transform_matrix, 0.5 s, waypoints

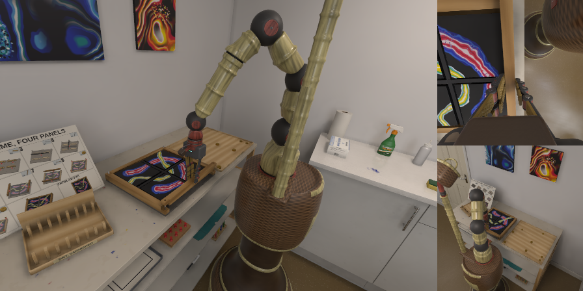R 349 232 943, 0 0 -100, -100 1 0, 23. Base. Camera -106 883 1515, 41 -79 -45, -86 -51 10
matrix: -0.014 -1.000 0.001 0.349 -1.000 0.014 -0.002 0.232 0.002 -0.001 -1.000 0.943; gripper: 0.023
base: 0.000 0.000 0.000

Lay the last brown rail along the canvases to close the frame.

matrix: -0.016 -1.000 0.000 0.348 -1.000 0.016 0.001 0.233 -0.001 0.000 -1.000 0.938; gripper: 0.012
